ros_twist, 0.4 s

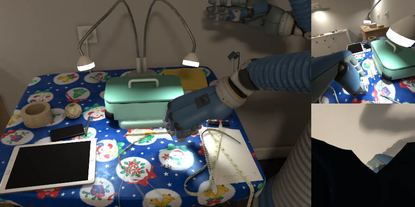R 510 -274 346, 100 3 4, 3 -100 -5, 154, tips 26 -17 196, 37 167 199, 7 168 200, -22 168 194. L 692 38 58, 5 -34 -94, -99 -13 -1, 18, tips 27 -45 198, 28 -107 200, 11 -71 104, -18 -68 93. Camera 842 759 674, -7 -82 -57, -100 9 -1

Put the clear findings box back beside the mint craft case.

right_twist: {linear: {x: 0.000, y: 0.000, z: 0.000}, angular: {x: 0.00, y: 0.00, z: 0.00}}
right_gripper: {position: 0.154}
right_thumb: {thumb_x: 0.000, thumb_y: 0.000, thumb_z: 0.000}
right_index: {index_x: 0.000, index_y: 0.000, index_z: 0.000}
right_middle: {middle_x: 0.000, middle_y: 0.000, middle_z: 0.000}
right_ring: {ring_x: 0.000, ring_y: 0.000, ring_z: 0.000}
left_twist: {linear: {x: -0.063, y: -0.099, z: -0.022}, angular: {x: -0.01, y: -0.01, z: 0.66}}
left_gripper: {position: 0.003}
left_thumb: {thumb_x: 0.000, thumb_y: 0.000, thumb_z: 0.000}
left_index: {index_x: 0.000, index_y: 0.000, index_z: 0.000}
left_middle: {middle_x: 0.000, middle_y: 0.000, middle_z: 0.000}
left_ring: {ring_x: 0.000, ring_y: 0.000, ring_z: 0.000}
